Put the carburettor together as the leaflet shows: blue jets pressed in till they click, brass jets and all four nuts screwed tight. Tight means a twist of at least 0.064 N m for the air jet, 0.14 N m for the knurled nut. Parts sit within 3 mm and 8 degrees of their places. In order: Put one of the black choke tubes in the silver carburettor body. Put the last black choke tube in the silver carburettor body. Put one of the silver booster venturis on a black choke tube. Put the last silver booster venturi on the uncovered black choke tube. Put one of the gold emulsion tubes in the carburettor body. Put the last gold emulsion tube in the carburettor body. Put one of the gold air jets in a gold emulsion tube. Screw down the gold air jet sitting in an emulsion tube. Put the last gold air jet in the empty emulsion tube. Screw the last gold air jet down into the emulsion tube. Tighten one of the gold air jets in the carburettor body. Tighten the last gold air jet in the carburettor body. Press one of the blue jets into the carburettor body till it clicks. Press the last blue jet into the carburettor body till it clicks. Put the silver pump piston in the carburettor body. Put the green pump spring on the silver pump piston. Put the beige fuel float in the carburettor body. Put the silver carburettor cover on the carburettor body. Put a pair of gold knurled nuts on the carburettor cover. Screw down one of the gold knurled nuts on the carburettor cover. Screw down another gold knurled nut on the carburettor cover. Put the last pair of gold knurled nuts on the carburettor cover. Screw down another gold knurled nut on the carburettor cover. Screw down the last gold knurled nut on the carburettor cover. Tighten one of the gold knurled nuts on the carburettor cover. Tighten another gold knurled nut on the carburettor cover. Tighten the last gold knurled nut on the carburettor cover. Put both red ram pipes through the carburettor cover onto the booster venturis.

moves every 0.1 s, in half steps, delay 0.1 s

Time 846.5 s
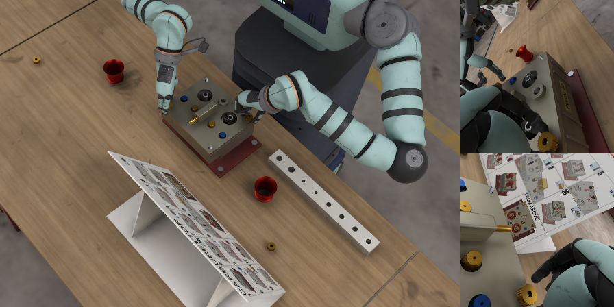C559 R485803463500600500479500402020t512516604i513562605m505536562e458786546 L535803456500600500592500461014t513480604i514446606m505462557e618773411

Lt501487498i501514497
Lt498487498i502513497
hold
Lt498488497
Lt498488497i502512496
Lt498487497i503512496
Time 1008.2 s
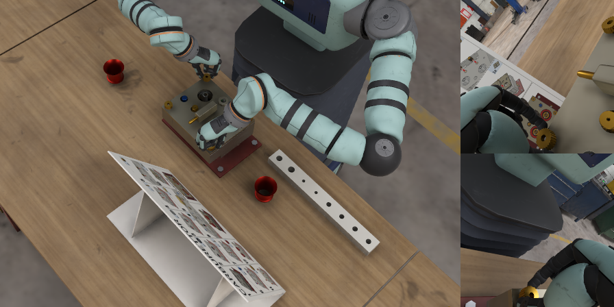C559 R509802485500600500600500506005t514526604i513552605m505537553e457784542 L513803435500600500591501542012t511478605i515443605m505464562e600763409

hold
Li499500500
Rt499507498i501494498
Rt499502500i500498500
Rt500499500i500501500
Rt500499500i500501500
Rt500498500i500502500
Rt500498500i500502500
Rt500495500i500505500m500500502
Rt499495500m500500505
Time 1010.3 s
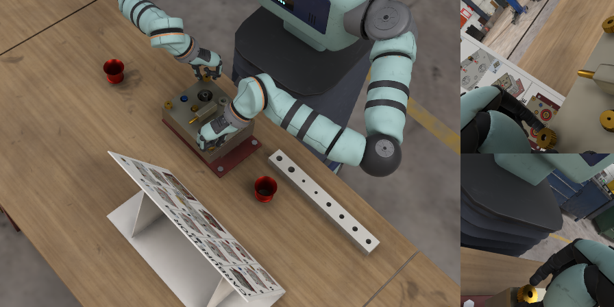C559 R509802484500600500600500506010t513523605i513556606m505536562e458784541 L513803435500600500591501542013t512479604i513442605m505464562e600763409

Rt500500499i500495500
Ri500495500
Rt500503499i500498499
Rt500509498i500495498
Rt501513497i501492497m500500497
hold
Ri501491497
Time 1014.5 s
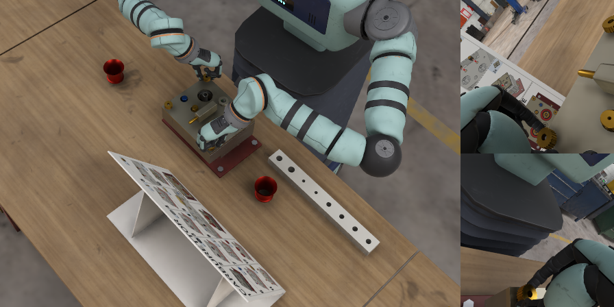C559 R510802484500600500600500506009t513523605i513553605m506537562e458784541 L513803434500600500591501542013t512479604i513442605m505464562e600763409

Rt499496500i501505500
Rt493498500i507502500
Rt487503500i511498500
Rt486506500i512494500
Rt492508500i508493500
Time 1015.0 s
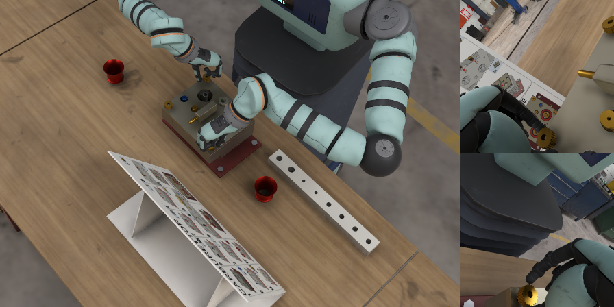C559 R509802484500600500600500506011t502522605i523555605m506537562e458784541 L513803435500600500591501542013t512479604i513442605m505464562e600763409

Rt500509499i501491499
Rt507511499i495489498
Rt509511499i493489497
Rt509506500i495494498
Rt509505499
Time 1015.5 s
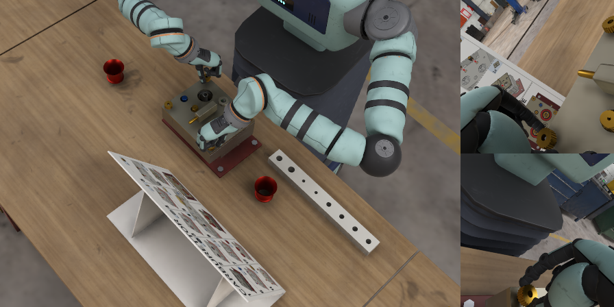C559 R509802484500600500600500506000t502529605i522546605m506537562e458784541 L513803435500600500591501542013t512479604i513442605m505464562e600763409

Ri496495497
Rt510506498i496494497
Rt510507498i495494497
Rt510508497i495493497
Rt510509497
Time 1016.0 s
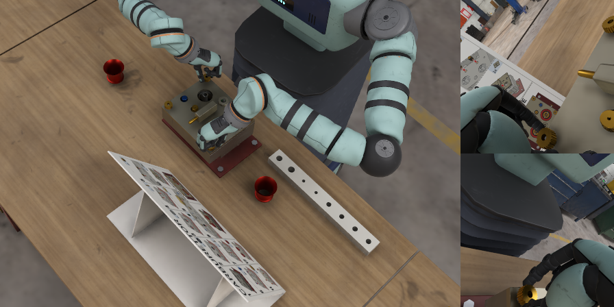C559 R510802484500600500600500506005t508526605i517550605m506537562e458784541 L513803435500600500591501542013t512479604i513442605m505464562e600763409

Ri497492497
hold
Rt503498500i498504500
Rt502495500i499506500
Rt501495500i500506500
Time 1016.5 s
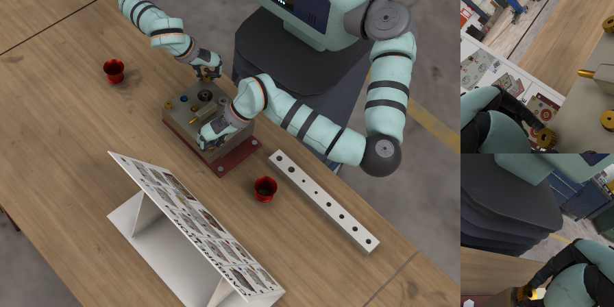C559 R509802484500600500600500506010t513523605i513553605m506537563e458784541 L513803435500600500591501542013t512479604i513442605m505464562e600763409

Rt496497500i504504500
Rt490501500i510500500
Rt486505500i513495500
Rt489507500i510493500
Rt496508499i504492499
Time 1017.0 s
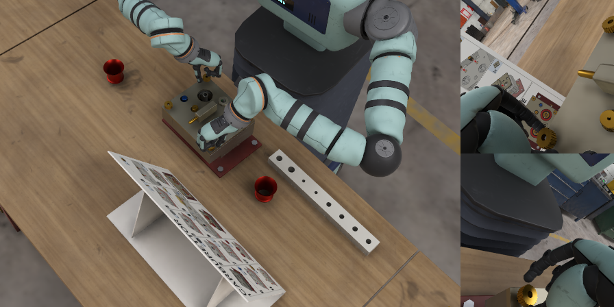C559 R509802484500600500600500506009t501523605i525553605m506537562e458784541 L513803435500600500591501542013t512479604i513442605m505464562e600763409

Rt505511499i497490498
Rt509512499i494489497
Rt509507500i494492498
Rt508506499
Rt509506499i496494498
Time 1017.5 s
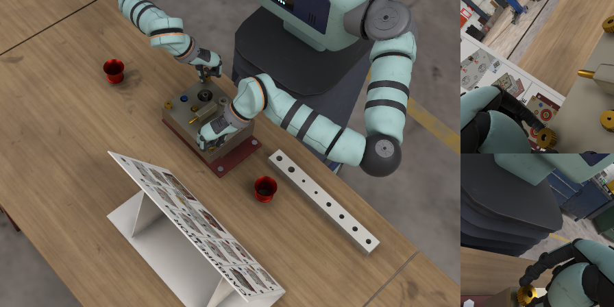C559 R509802484500600500600500506000t503529605i523547605m506537562e458784541 L513803435500600500591501542013t512479604i513442605m505464562e600763409

Rt509506498i495494497
Rt510507498
Rt511507498i495494497
Rt510509497i495493497
Rt510510497
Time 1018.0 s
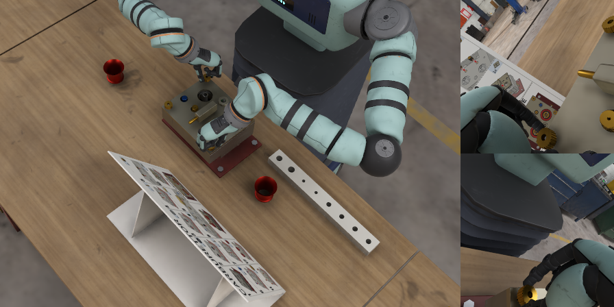C559 R510802484500600500600500506005t508525605i517550605m506537562e458784541 L513803435500600500591501542013t512479604i513442605m505464562e600763409

hold
Rt505499500i498502500
Rt503496500i498505500
Rt502495500i498506500
Rt498497500i502505500
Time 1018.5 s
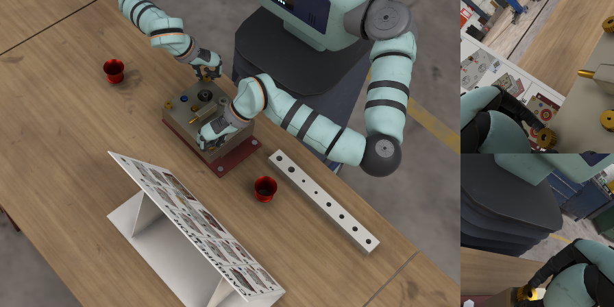C559 R509802484500600500600500506012t514521605i513555605m506537563e458784541 L513803435500600500591501542013t512479604i513442605m505464562e600763409

R502498502t492499500i508501500
Rt487504500i513497500
Rt486507500i512494500
Rt493508499i507493499
Rt501510499i499491498
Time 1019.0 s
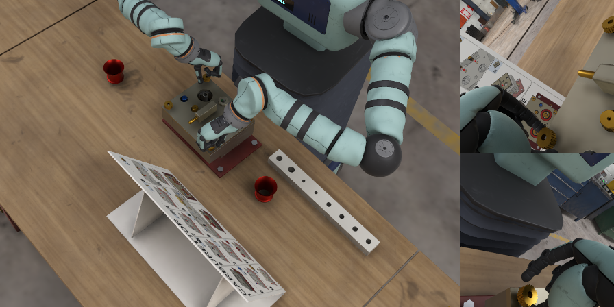C559 R510802484500600500600500506007t499525605i527552605m506537562e458784541 L513803435500600500591501542013t512479604i513442605m505464562e600763409

Rt508511499i494489497
Rt509510499i493489497
Rt509506500i495494499
Rt509506499
Rt510506499
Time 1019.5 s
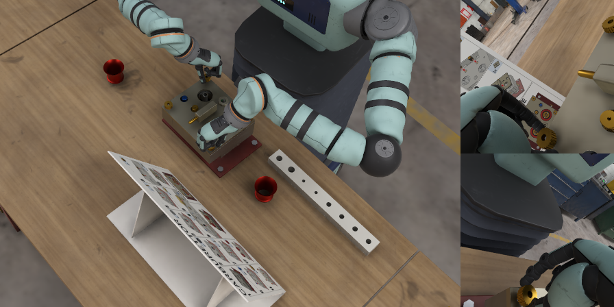C559 R510802484500600500600500506001t503528605i522547605m506537562e458784541 L513803435500600500591501542013t512479604i513442605m505464562e600763409

Rt510507498i496494497
Rt510507498i495494497
Rt511508497i495494496
Rt511509497i496493497
Ri497492497
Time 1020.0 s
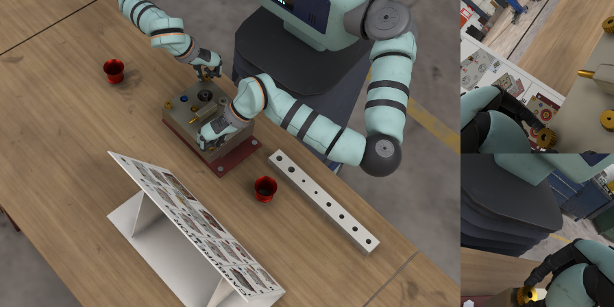C559 R510802484500600500600500506006t509525605i516550605m506537562e458784541 L513803435500600500591501542013t512479604i513442605m505464562e600763409

Rt508511497
Rt504498500i498504500
Rt502495500i498507500
Rt500496500i500506500
Rt494498500i505503500
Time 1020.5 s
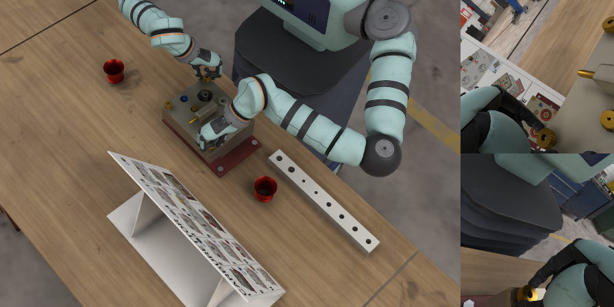C559 R510802484500600500600500506013t514521605i512556605m506537563e458784541 L513803435500600500591501542013t512479604i513442605m505464562e600763409

Rt489502500i511498500
Rt486506500i513495500
Rt490507500i509493500
Rt498509499i503492499
Rt506511499i496490498
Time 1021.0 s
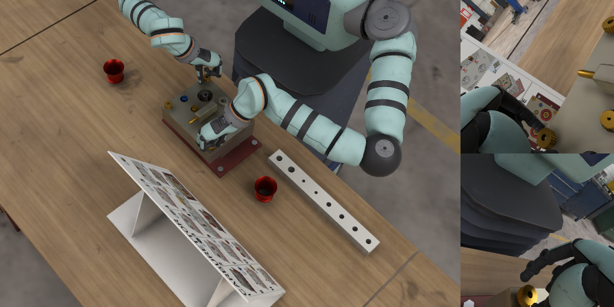C559 R510802484500600500600500506005t499526605i526550605m506537562e458784541 L513803435500600500591501542013t512479604i513442605m505464562e600763409

Rt509511499i493489497
Rt510506500i495493498
Rt509506499i496494498
Rt509506499i496494498
Rt509507498i495494497
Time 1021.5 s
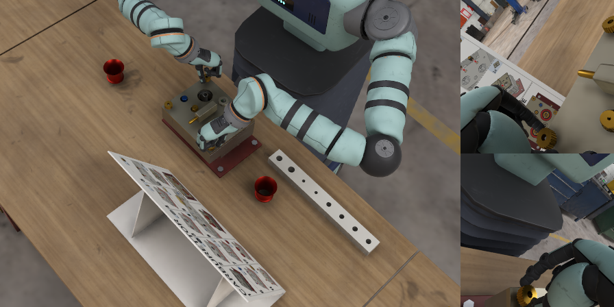C559 R510802484500600500600500506001t503528605i522547605m506537562e458784541 L513803435500600500591501542013t512479604i513442605m505464562e600763409

Rt510507498i495494497
Rt510508497i495494497
Rt511509497i496493497
Ri496492497
Rt509511497
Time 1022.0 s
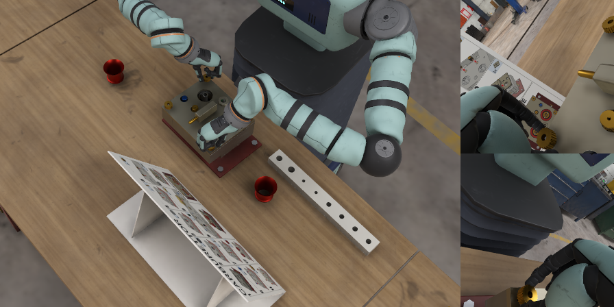C559 R510802484500600500600500506007t510524605i515550605m506537562e458784541 L513803435500600500591501542013t512479604i513442605m505464562e600763409

Rt504499500i498503500
Rt503496500i499506500
Rt501496500i499506500
Rt496497500i503504500
Rt490500500i509500500
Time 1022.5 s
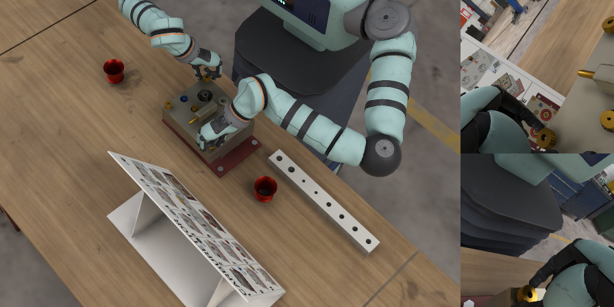C559 R510802484500600500600500506014t513520605i513556605m506537563e458784541 L513803435500600500591501542013t512479604i513442605m505464562e600763409

Rt486504500i513496500
Rt488507499i512494500
Rt495508499i505493499
Rt503510499i498491498
Rt508511499i493489497
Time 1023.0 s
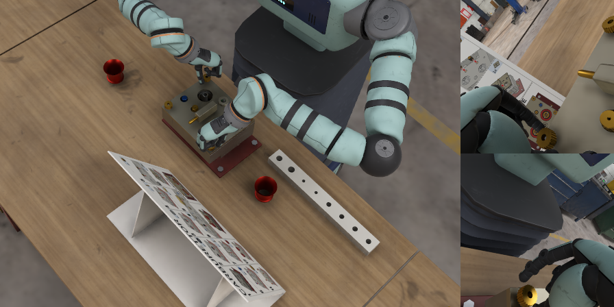C559 R510802484500600500600500506002t500528605i526549605m506537562e458784541 L513803435500600500591501542013t512479604i513442605m505464562e600763409

Rt510507500
hold
Rt509506499i496494498
Rt509507499
Rt510507498i495494497
Rt510508498i495494497
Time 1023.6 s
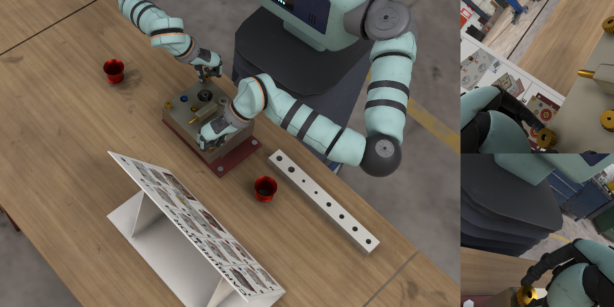C559 R510802484500600500600500506002t504527605i521548605m506537562e458784541 L513803435500600500591501542013t512479604i513442605m505464562e600763409

Rt511509497i495493497
Ri496493497
Rt510511496
Rt505500499i497502500
Rt504497499i499504500
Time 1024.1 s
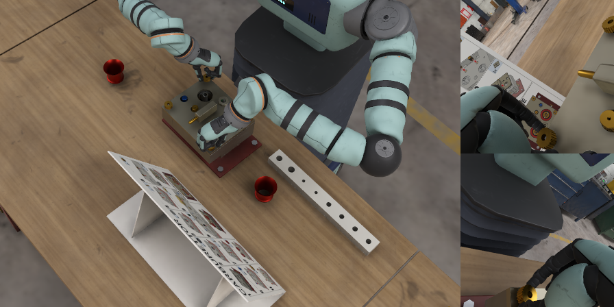C559 R510802484500600500600500506007t511524605i514551605m506537562e458784541 L513803434500600500591501542013t512479604i513442605m505464562e600763409

Rt503496500i499506500
Rt499497500i501505500
R500498502t493499500i506502500
Rt488503500i512498500
Rt487506500i513494500
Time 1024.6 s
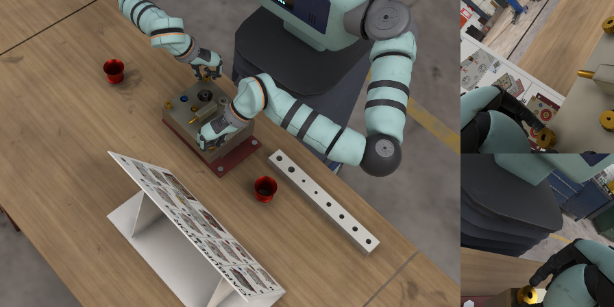C559 R509802484500600500600500506014t510520605i516557605m506537563e458785541 L513803435500600500591501542013t512479604i513442605m505464562e600763409

Rt491507500i508493500
Rt500509500i501491499
Rt507511500i495489498
Rt509511499i493489497
Rt509506500i495493498
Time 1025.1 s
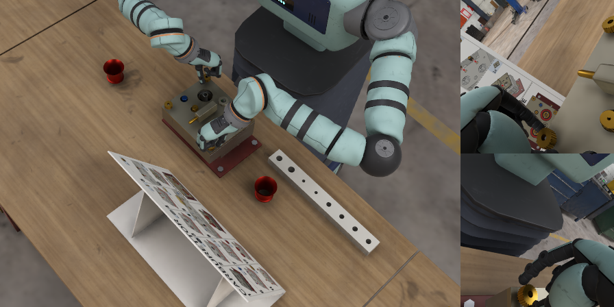C559 R509802484500600500600500506000t502529605i524546605m506537563e458784541 L513803435500600500591501542013t512479604i513442605m505464562e600763409

Rt509506499
Rt510506499i496494497
Rt510507498i495494497
Rt510508497i494494496
Rt510509497
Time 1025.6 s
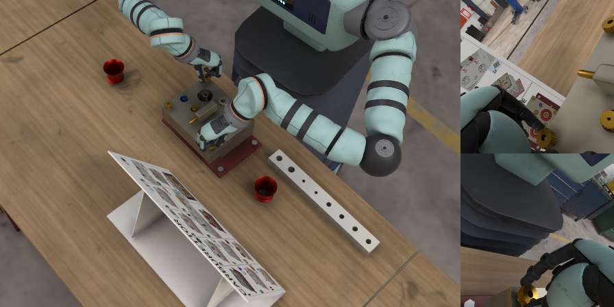C559 R509802484500600500600500506004t506526605i521549605m506537563e458784541 L513803435500600500591501542013t512479604i513442605m505464562e600763409

Rt509510497i495492497
Rt508510497
hold
Rt502498499i499503500
Rt501495500i499506500
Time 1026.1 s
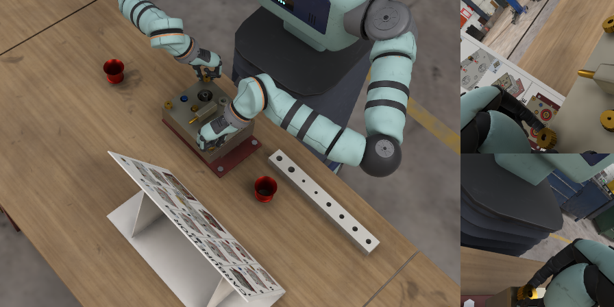C559 R509803484500600500600500506007t513525605i513551605m506537562e458785541 L513803434500600500591501542013t512479604i513442605m505464562e600763409

Rt500495500
Rt495497500i504504500
R502498502t489501500i510499500
Rt486505500i513495500
Rt489507500i510493500
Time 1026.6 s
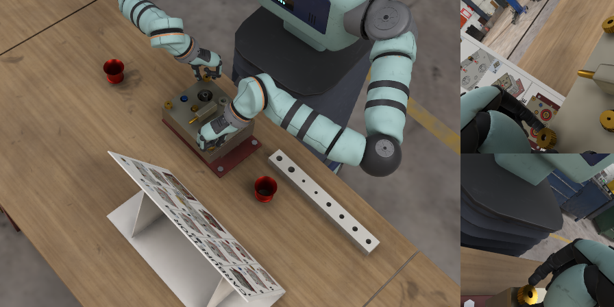C559 R510803484500600500600500506013t507520605i519556605m506537563e458785541 L513803435500600500591501542013t512479604i513442605m505464562e600763409

Rt497508500i504492500
Rt504510499i497490498
Rt509512499i494489497
Rt509507499
Rt509505499i496495498
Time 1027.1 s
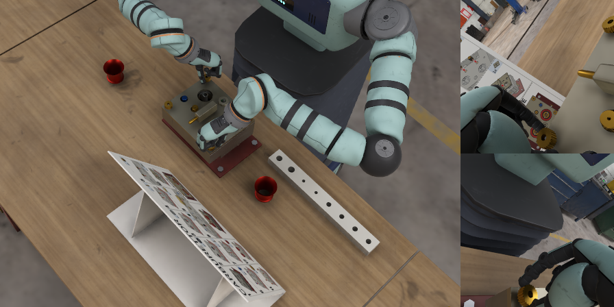C559 R509803484500600500600500506000t502530605i524546605m506537563e458785541 L513803435500600500591501542013t512479604i513442605m505464562e600763409

Rt509505499i495495498
Rt509506498i495495497
Rt510507498i495495497
Ri495494497
Rt510509497
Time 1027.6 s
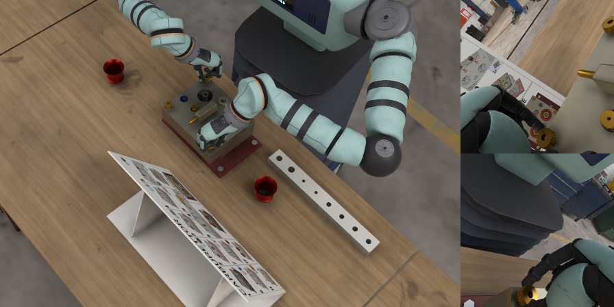C559 R510803484500600500600500506004t506526605i519549605m506537563e458785541 L513803435500600500591501542013t512479604i513442605m505464562e600763409

Rt509510497i496492497
Rt508511497i498492497
Rt504499500i497503500
Rt503496500i499506501
Rt502495499i499506500
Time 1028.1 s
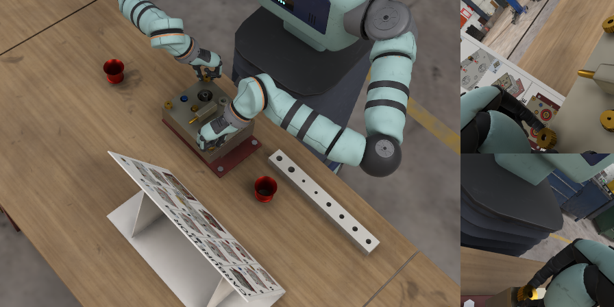C559 R510803484500600500600500506008t512523605i513552605m506537563e458785541 L513803435500600500591501542013t512479604i513442605m505464562e600763409

Rt498496500i502505500
Rt492499500i508501500
Rt487504500i512497500
Rt487507500i513494500
Rt493508500i507493500
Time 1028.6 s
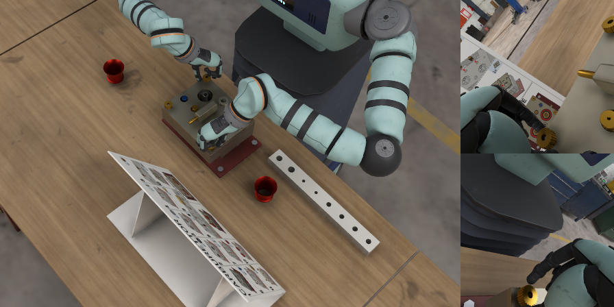C559 R510803484500600500600500506012t504521605i522555606m506537563e458785541 L513803435500600500591501542013t512479604i513442605m505464562e600763409

Rt501510500i499491499
Rt508511499i494488497
Rt509511498i493489496
Rt509506499i496494498
Rt509505499i496494498
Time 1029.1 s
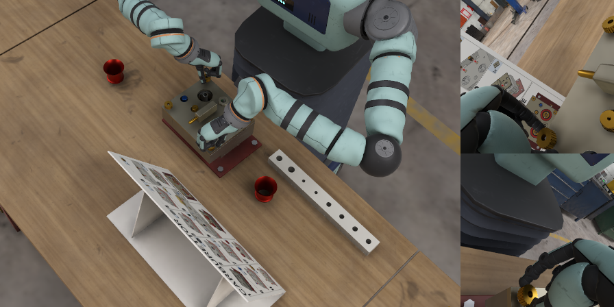C559 R509803484500600500600500506000t502530605i523546605m506537563e458785541 L513803434500600500591501542013t512479604i513442605m505464562e600763409

Ri496495498
Rt510506498i495494497
Rt511507498i495494497
Rt511508497i495494496
Ri495493497
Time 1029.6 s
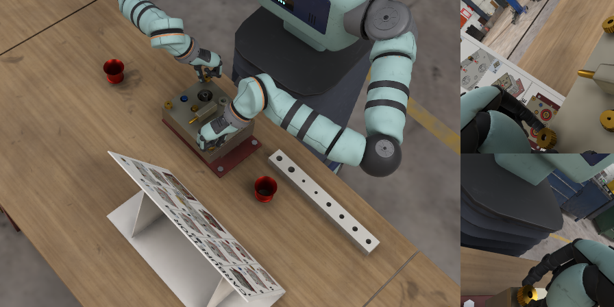C559 R510803484500600500600500506005t506526605i518549605m506537563e458785541 L513803435500600500591501542013t512479604i513442605m505464562e600763409

Rt509511497
hold
Rt503498500i499504500
Rt502495500i499506500
Rt500495500i500506500
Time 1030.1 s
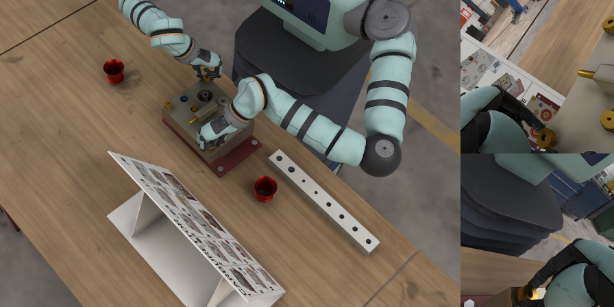C559 R510803484500600500600500506009t513523605i513552605m506537563e458785541 L513803435500600500591501542013t512479604i513442605m505464562e600763409

Rt494498500i505503500
Rt489502500i511499500
Rt486506500i513495500
Rt490507500i509493500
Rt498509499i502492499
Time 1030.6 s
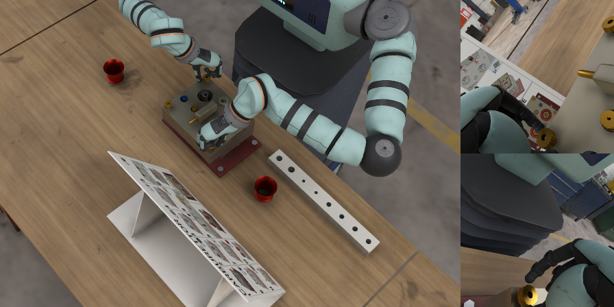C559 R510803484500600500600500506010t501522606i524554605m506537563e458785541 L513803435500600500591501542013t512479604i513442605m505464562e600763409

Rt506511499i496490498
Rt510512499i494489497
Rt510506499i496493498
Ri496494498
Rt509506499i496494498
